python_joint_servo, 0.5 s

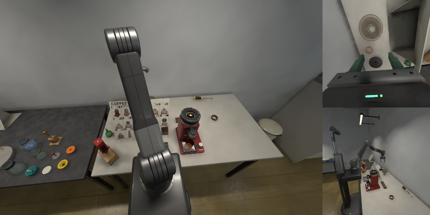R joints -17 48 64 0 68 112, 657 112 276, 0 -1 -100, -100 9 0, 72. Torso joints 535. Base. Camera -88 -6 817, 69 -6 -73, -8 -100 0
arm.servo_j([-0.294, 0.838, 1.110, -0.005, 1.195, 1.957])
arm.gripper.move(0.072)
torso.move(0.535)
base.move(0.000, 0.000, 0.000)

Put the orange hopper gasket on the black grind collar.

arm.servo_j([-0.349, 1.084, 0.854, 0.000, 1.199, 1.930])
